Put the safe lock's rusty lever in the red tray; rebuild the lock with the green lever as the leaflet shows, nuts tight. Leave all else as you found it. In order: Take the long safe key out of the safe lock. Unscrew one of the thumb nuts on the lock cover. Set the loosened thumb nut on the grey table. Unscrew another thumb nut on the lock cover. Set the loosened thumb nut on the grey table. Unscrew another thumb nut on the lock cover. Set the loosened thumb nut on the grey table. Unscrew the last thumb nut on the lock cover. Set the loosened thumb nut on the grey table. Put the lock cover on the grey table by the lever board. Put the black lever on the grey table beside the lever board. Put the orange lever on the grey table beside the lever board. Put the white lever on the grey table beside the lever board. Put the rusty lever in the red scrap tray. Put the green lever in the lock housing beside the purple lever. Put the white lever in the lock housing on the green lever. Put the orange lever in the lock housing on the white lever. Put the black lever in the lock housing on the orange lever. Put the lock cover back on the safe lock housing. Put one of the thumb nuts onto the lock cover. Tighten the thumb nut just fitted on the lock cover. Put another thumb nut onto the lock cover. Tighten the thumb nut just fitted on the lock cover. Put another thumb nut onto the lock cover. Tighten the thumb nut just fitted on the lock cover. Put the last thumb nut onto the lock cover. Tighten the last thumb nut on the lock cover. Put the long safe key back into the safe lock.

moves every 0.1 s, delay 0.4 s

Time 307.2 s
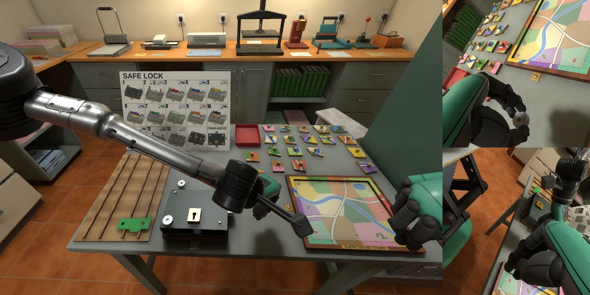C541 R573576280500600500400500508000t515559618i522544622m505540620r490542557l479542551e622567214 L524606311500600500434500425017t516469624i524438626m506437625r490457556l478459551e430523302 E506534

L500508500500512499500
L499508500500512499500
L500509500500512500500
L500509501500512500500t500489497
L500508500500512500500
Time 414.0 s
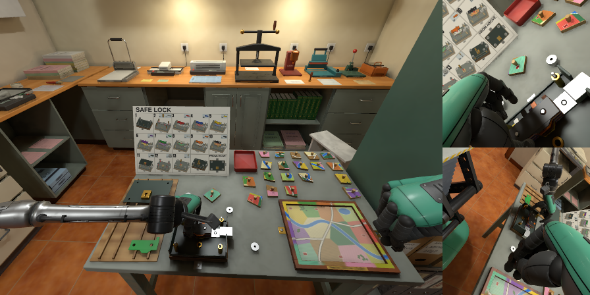C537 R573580289500600500400500508000t515559618i522544622m505540620r490542557l479542551e620574224 L479631329500600500481500402036t515487624i515417626m506457575r490460566l479461559e395557283 E506534

Lt500496500i500505500
Lt501488498i501513498m500500497r500500497l500500498
Lt500501500i500500499m500501500r500500501l500500501
Li500496500m500500501r500500501
hold
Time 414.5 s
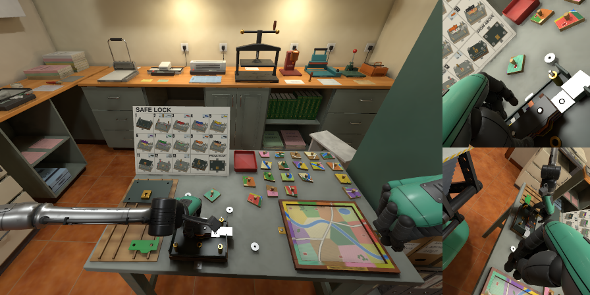C537 R573580289500600500400500508000t515559618i522544622m505540620r490542557l479542551e620574224 L479632329500600500481500402032t515485625i515420626m506456574r490460566l479461559e395558283 E506534

hold
hold
hold
hold
hold
hold
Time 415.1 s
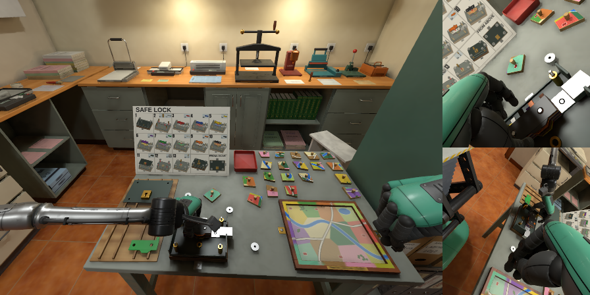C537 R573580289500600500400500508000t515559618i522544622m505540620r490542557l479542551e620574224 L479632329500600500481500402033t515486625i515421625m506456575r490460566l479461560e395558283 E506534

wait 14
L499501500t500499500
L499502500t500498500i500501500
L500503500t500499500
L500503500
L500503500t500499500i500501500
L500503500
L500502500
hold
hold
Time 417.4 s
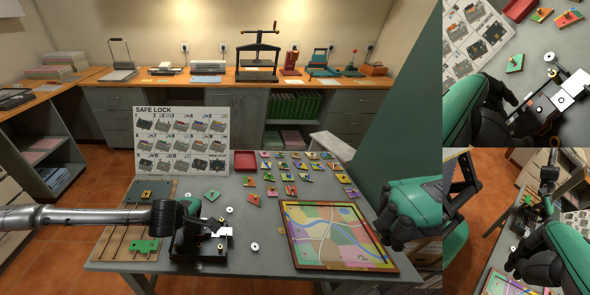C537 R573580289500600500400500508000t515559618i522544622m505540620r490542557l479542551e620574224 L479634329500600500481500402031t515485625i515421625m506456575r490460566l479461560e395558283 E506534

Lt500495500i500505500
hold
Lt500495500i500505500
Lt500496500i500505500
Lt499500500i500501500
Lt500496499i500505499m500500499r500500499l500500499
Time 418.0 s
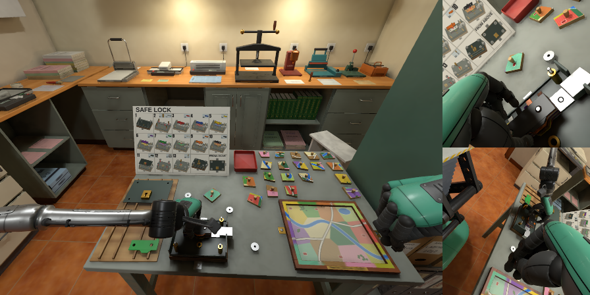C537 R573580289500600500400500508000t515559618i522544622m505540620r490542557l479542551e620574224 L479634329500600500481500402025t515481625i515425625m506456575r490460566l479461560e396559283 E506534

Lt500494499i500506499m500500497r500500497l500500497
Lt500493499i500506499
Lm500500497r500500497l501500497
Lm500500497r500500497
Lm500500497r500500497l500500498
Lm500500497l500499498
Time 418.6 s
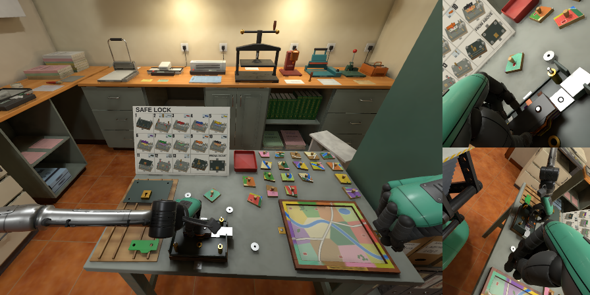C537 R573580289500600500400500508000t515559618i522544622m505540620r490542557l479542551e620574224 L479634329500600500481500402023t515479624i515428625m506456572r490460564l479461558e396559283 E506534

hold
Li501506499m500500498r500499499l500499499
hold
hold
Lr499499499
L500498500
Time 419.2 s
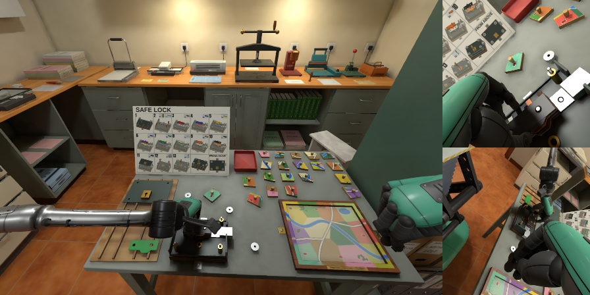C537 R573580289500600500400500508000t515559618i522544622m505540620r490542557l479542551e620574224 L479634329500600500481500402022t515479625i515428625m506456566r490459560l478459554e396559283 E506534

L500496500
L500495500
L500494500
L499495499
L499496499t500496499i500504499
L500498500t500498500i500503500
Lt500498500
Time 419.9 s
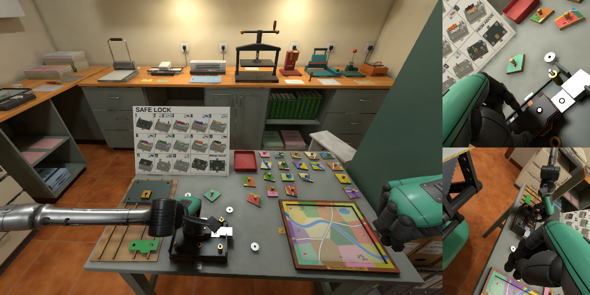C537 R573580289500600500400500508000t515559618i522544622m505540620r490542557l479542551e620574224 L479632329500600500481500402017t515475624i516431625m506456566r490459559l478459554e395558283 E506534

Lt500502501i499498501m500500508r500501507l501502506
Lt500498501i499502501
Lt500497501
Lt500495500i500505500l500500501
Lt500495500i501506500
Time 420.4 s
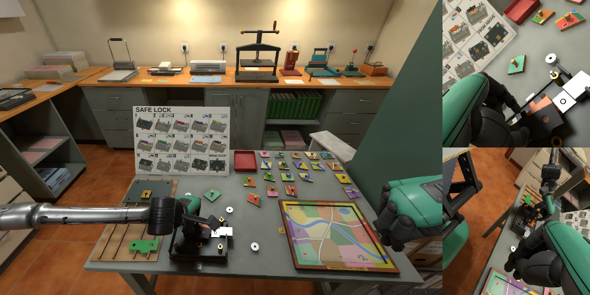C537 R573580289500600500400500508000t515559618i522544622m505540620r490542557l479542551e620574224 L479631329500600500481500402012t515472624i516434625m506457568r490459561l479460555e395558283 E506534

Lt500495500i501506500
L500499500t500501500i500499500
L500497500e499495502
L500494500t499504500i499496500
L500493500t500508500i500492500
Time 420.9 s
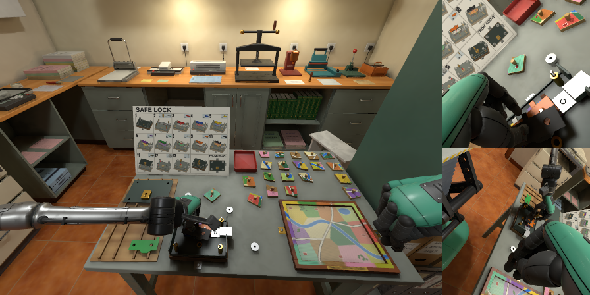C537 R573580289500600500400500508000t515559618i522544622m505540620r490542557l479542551e620574224 L479631329500600500481500402004t515467625i516439626m506456574r490460566l479461560e395558283 E506534

L500493499t500503500i500497500
L500493497t500507500i500493500
L499492497t500502500i499498500
L499492498t500507500i499493500
L500493499t500510500i500490500
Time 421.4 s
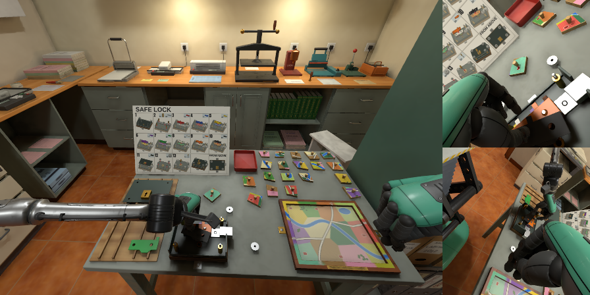C537 R573580289500600500400500508000t515559618i522544622m505540620r490542557l479542551e620574224 L478629329500600500481500402014t515473625i516433626m506456574r490460566l479461560e394555283 E506534

L500496499
hold
hold
hold
hold
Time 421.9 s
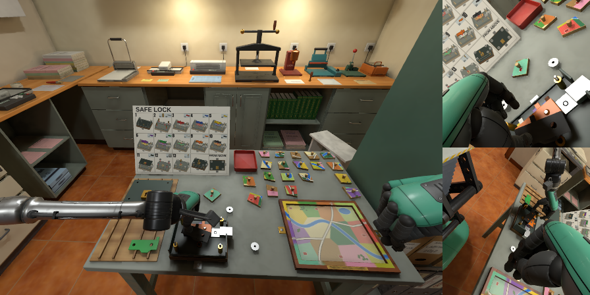C537 R573580289500600500400500508000t515559618i522544622m505540620r490542557l479542551e620574224 L478625328500600500481500402029t515484625i515422626m506456574r490460566l479461560e394554283 E506534

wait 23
Lt500503500i499497500
Lt500510501i499488501
Lt500519500i500480500
Lt501522499i501479498
Lt501516498i501487497
Lt500509498
Li500497499
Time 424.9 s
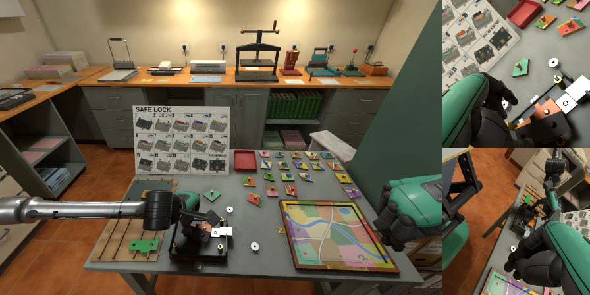C537 R573580289500600500400500508000t515559618i522544622m505540620r490542557l479542551e620574224 L478625328500600500481500402043t515492625i514412627m506456574r490460566l479461560e393554283 E506534

hold
hold
Lt500490501i500506501
Lt500485502i500511502
Lt500485499i500511501
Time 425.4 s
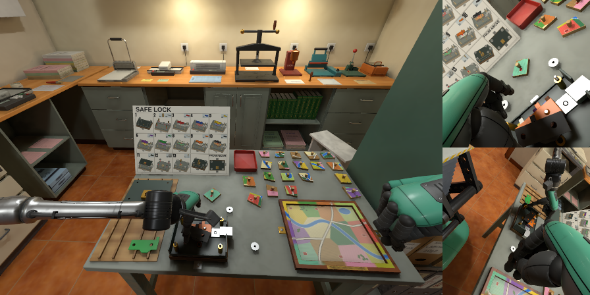C537 R573580289500600500400500508000t515559618i522544622m505540620r490542557l479542551e620574224 L478625328500600500481500402071t515512623i515396624m506456574r490460566l479461560e393554283 E506534

Lt500488493i500512495
Lt500489485i500511490
Lt501490485i501512484
Lt500496491i501510487
Lt500495495i500503492
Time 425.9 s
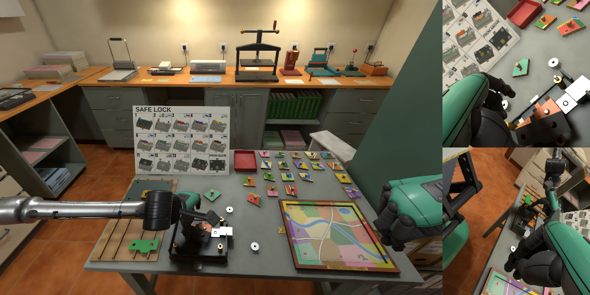C537 R573580289500600500400500508000t515559618i522544622m505540620r490542557l479542551e620574224 L478625328500600500481500402050t515496624i515407625m506456574r490460566l479461560e393554283 E506534

Lt500498499i499500499
Lt500496499i500502499m500500499r500500499l500500499
Lt500499499i500502500m500501500r501500500l501500500
Lt500497499i500502499
Lt500500499r500500501
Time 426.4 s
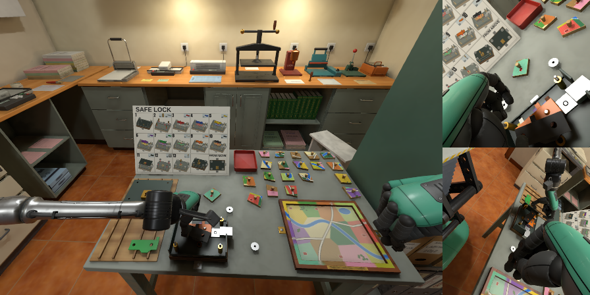C537 R573580289500600500400500508000t515559618i522544622m505540620r490542557l479542551e620574224 L478625328500600500481500402029t516484607i516423608m506456574r490460566l479461560e393554283 E506534

hold
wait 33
L501502497502501500500
L502505495504503500500i500499500
L503506493506504500500
L503507493507504500500
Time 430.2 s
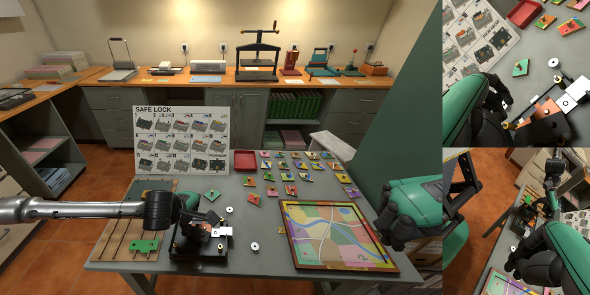C537 R573580289500600500400500508000t515559618i522544622m505540620r490542557l479542551e620574224 L478625328500600500481500402026t516482606i516425607m506457574r490460566l479461560e393554283 E506534

L503508492507504500500
L503508492507504500500t500501500
L503507492507504500500
L503507493507504500500
L503506495506504499500
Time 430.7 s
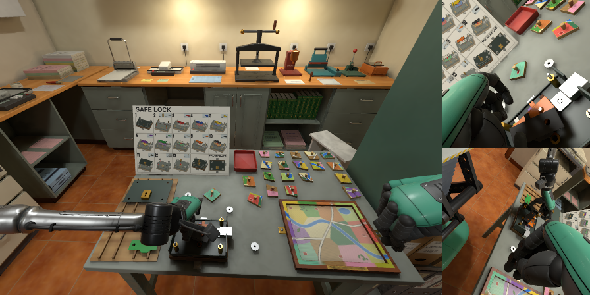C537 R573580289500600500400500508000t515559618i522544622m505540620r490542557l479542551e620574224 L480628325500600509475509403026t516482606i516424607m506457574r490460566l479461560e393557281 E506534

L503506496504503499500
L502506498
L501505499
L500504501
L500505501
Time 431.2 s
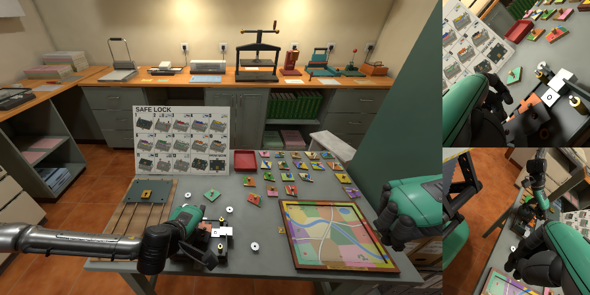C537 R573580289500600500400500508000t515559618i522544622m505540620r490542557l479542551e620574224 L481632323501598521469520407027t516482606i516424607m506457574r490460566l479461560e393561279 E506534

L500505502
L500505502
L500505501
L500505501
L500503501
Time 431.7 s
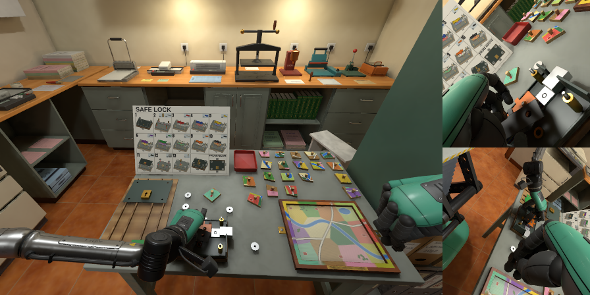C537 R573580289500600500400500508000t515559618i522544622m505540620r490542557l479542551e620574224 L482635322501598521468521407027t516482606i516424607m506457574r490460566l479461560e394562279 E506534

hold
hold
hold
hold
hold
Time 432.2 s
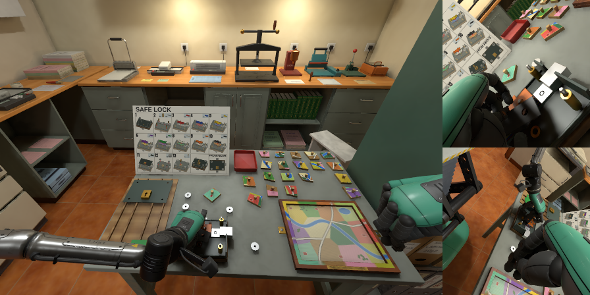C537 R573580289500600500400500508000t515559618i522544622m505540620r490542557l479542551e620574224 L482637323501598521468521407027t516482606i516424607m506457574r490460566l479461560e394563280 E506534

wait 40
L500501499
Le501498502
L500501499
hold
hold
Lt500498500i500502500
Lt501495500i501505500
hold
Li501505500
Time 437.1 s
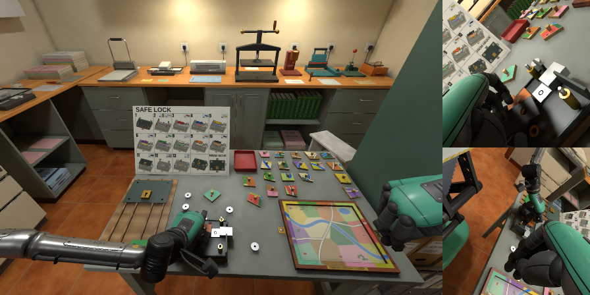C537 R573580289500600500400500508000t515559618i522544622m505540620r490542557l479542551e620574224 L482637323502598521468521407027t516482606i516424607m506457574r490460566l479461560e394563280 E506534

Li500504500
Lt500499500i500504501
Lt500498500i500504501
Lt500501500i500501500
Lt500498499i500502498m500499498r500500498l500500499
Lt500497499i500503498m500500497r500500497l500500497
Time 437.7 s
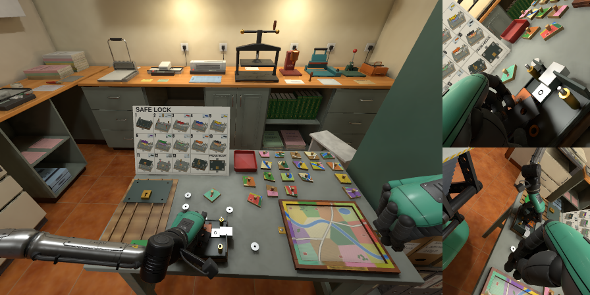C537 R573580289500600500400500508000t515559618i522544622m505540620r490542557l479542551e620574224 L482637323502598521468521407018t517477606i517431607m506457574r490460566l479461560e394563280 E506534

Lt500495499i500504499m500500497r500500497
Li501505499m500500497r500500497l500500497
Lm500500497r500500497
Lm500500497r500500497l501499498
Lm500500497r500500497l501499498
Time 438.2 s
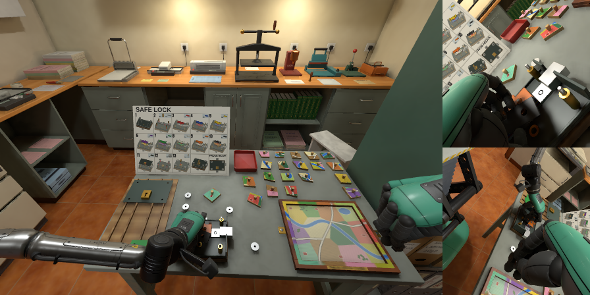C537 R573580289500600500400500508000t515559618i522544622m505540620r490542557l479542551e620574224 L482637323502598521468521407018t517477607i517431607m506457572r490460564l479461558e394563280 E506534

hold
Lm500500497r500499498l500499498
hold
hold
Lm500499499r499499499l500499499
hold
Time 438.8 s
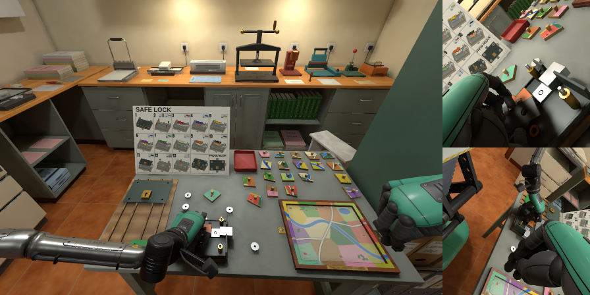C537 R573580289500600500400500508000t515559618i522544622m505540620r490542557l479542551e620574224 L482637323502598521468521407018t517477607i517431608m506456566r490459559l479459553e394563280 E506534

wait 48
L500499500
L500498500
L500497501
L500496501
L500496500
L500496499
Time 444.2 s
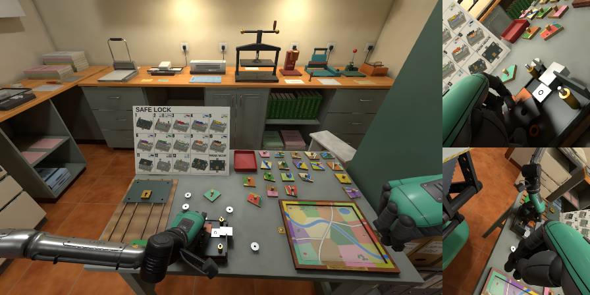C537 R573580289500600500400500508000t515559618i522544622m505540620r490542557l479542551e620574224 L482637323501598521468521407018t517477607i517431608m506456564r490458558l478458552e394563280 E506534

L500496499
L500495500
hold
hold
hold
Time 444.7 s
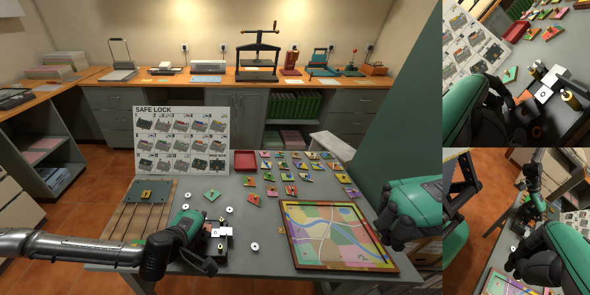C537 R573580289500600500400500508000t515559618i522544622m505540620r490542557l479542551e620574224 L482635323502598521468521407018t517477607i517431608m506456564r490458558l478458552e394562280 E506534

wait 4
L501494499
L501489499
L499486500
L498486501
L497488502
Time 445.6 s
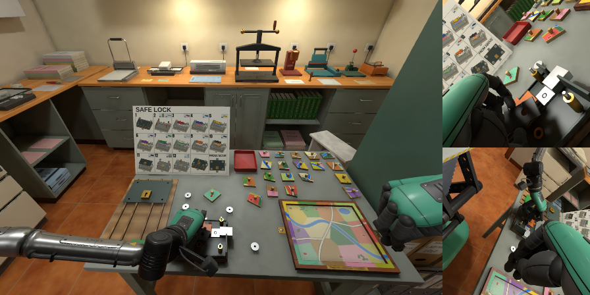C537 R573580289500600500400500508000t515559618i522544622m505540620r490542557l479542551e620574224 L482634323502598521468521407018t517477607i517431608m506456564r490458558l478458552e394561280 E506534

L494491503499499500500
L485494505498496500500
L475496507496493500500
L466497509494491499500e484485485
L460497510493490499500e482482482
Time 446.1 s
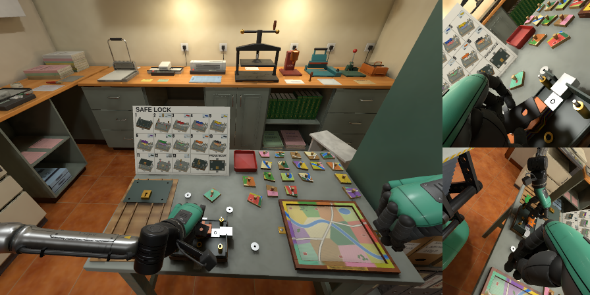C537 R573580289500600500400500508000t515559618i522544622m505540620r490542557l479542551e620574224 L480628323501598521469520407018t517477607i517431608m506456564r490458558l478458552e391558279 E506534

L457497511493490499500
L457497512492489500500
L456498512492489500500
L456500511493490499500
L458503512495492499500
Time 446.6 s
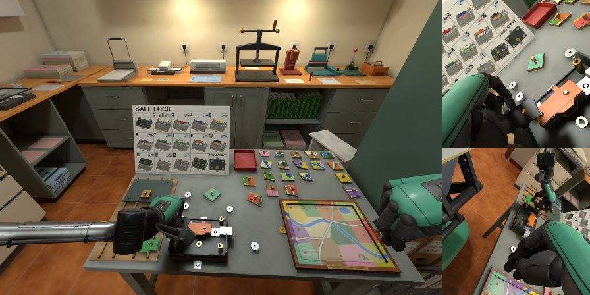C537 R573579289500600500400500508000t515559618i522544622m505540620r490542557l479542551e620574224 L463625327500599511484511402018t517477607i517431608m506456564r490458558l478458552e383551270 E506534

L462506511497494500500
L464510510
L464513510
L463515510
L464516509
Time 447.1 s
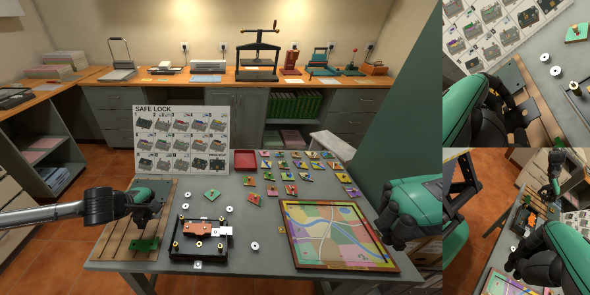C537 R573579289500600500400500508000t515559618i522544622m505540620r490542557l479542551e620574224 L440627333501600500500500400018t517477607i517431608m506456564r490458558l478458552e378546260 E506534

L466514509500500500500
L470513508
L479511505
L488510502
L494508501
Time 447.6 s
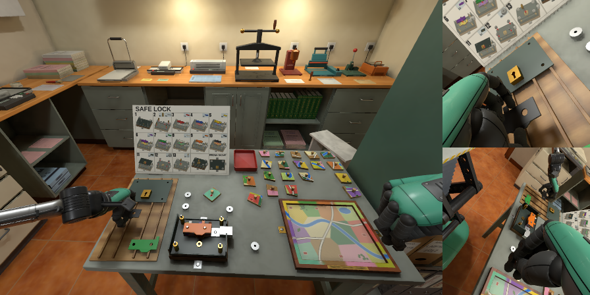C537 R573579289500600500400500508000t515559618i522544622m505540620r490542557l479542551e620574224 L422634338500600499501499400018t517477607i517431608m506456564r490458558l478458552e376545255 E506534

L497508500
L499508500
L500508500
L501508500
L500509499
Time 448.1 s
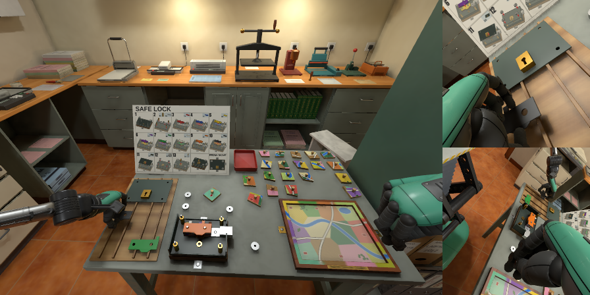C537 R573579289500600500400500508000t515559618i522544622m505540620r490542557l479542551e620574224 L415640340501600499501499400018t517477607i517431608m506456564r490458558l478458552e376546255 E506534

L500509499
L500508499e502500506
L501505500
hold
L500500499
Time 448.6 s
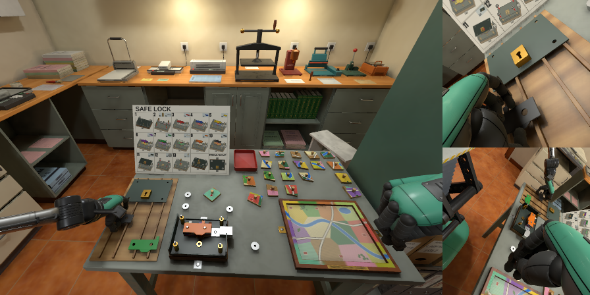C537 R573579289500600500400500508000t515559618i522544622m505540620r490542557l479542551e620574224 L415645340500600499501499400018t517477607i517431608m506456564r490458558l478458552e377547257 E506534

hold
hold
hold
hold
hold
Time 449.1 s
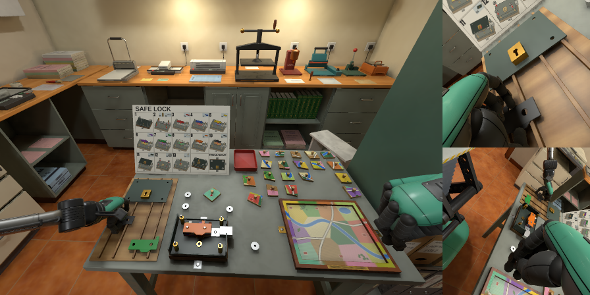C537 R573579289500600500400500508000t515559618i522544622m505540620r490542557l479542551e620574224 L415646339500600500501500400018t517477607i517431608m506456564r490458558l478458552e377547258 E506534

hold
hold
hold
Lt501496498
hold
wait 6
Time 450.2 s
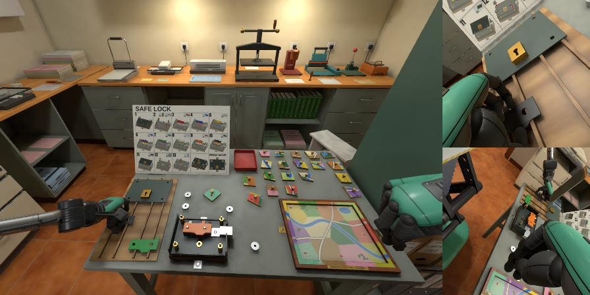C537 R573579289500600500400500508000t515559618i522544622m505540620r490542557l479542551e620574224 L415646339500600500501500400018t518476607i517431608m506456564r490458558l478458552e377547258 E506534

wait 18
Lt499497499
hold
hold
hold
hold
hold
L500501500
hold
L500501500
L500501500t500498499i501504498
Lt500499500i500501500
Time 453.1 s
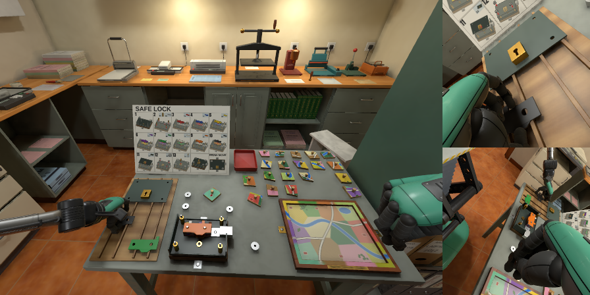C537 R573579289500600500400500508000t515559618i522544622m505540620r490542557l479542551e620574224 L415646339500600500501500400018t517477607i517431608m506456564r490458558l478458552e377547258 E506534

Lt500501500i500499500
Lt500502500
Lt500503500i500497500
Lt500503500i500497500
Lt499505500i499494500m500500502r500500501l500501501
Li499495500m500501505r500501504l500502504
Lm500500506l500501503
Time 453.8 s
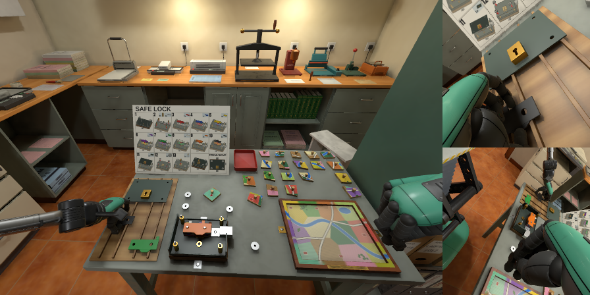C537 R573579289500600500400500508000t515559618i522544622m505540620r490542557l479542551e620574224 L415647339500600500501500400021t517478607i517430608m506456564r490458558l478458552e377547258 E506534

Lm500500506l500500503
Lm500500505r500500502l500500503
Lt500499499r500500502l500500502
Lr500500502l500500502
Lm500500501r500500502
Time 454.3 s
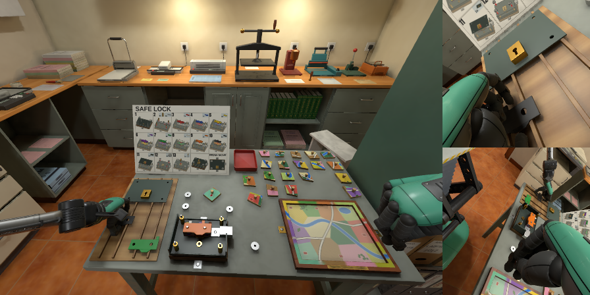C537 R573579289500600500400500508000t515559618i522544622m505540620r490542557l479542551e620574224 L415647339500600500501500400028t516483607i516424608m506456571r490459561l478460555e377547259 E506534

Lr500500502l501500501
hold
L500498500r500500501l501501501
L500493500
L500488499
L500485499
L501485500
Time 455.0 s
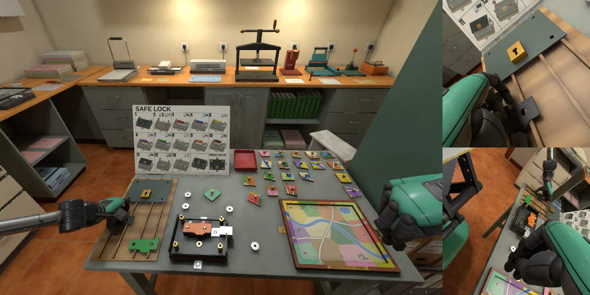C537 R573579289500600500400500508000t515559618i522544622m505540620r490542557l479542551e620574224 L415646339500600500501500400027t516482606i516424608m506456574r490459565l479460559e377547258 E506534

L503486500
L508487499
L515484498500501500500
L522481496500502500500
L528478494500502500500
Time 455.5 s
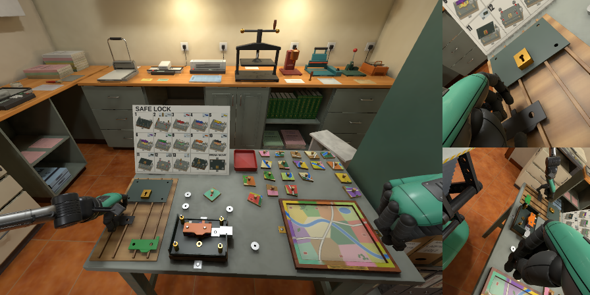C537 R573579289500600500400500508000t515559618i522544622m505540620r490542557l479542551e620574224 L415640339500600500501500400027t516482606i516424608m506456574r490459566l479461559e376545255 E506534

L531478493500502500500
L535482493500502500500
L538488493
L541495493
L543499493
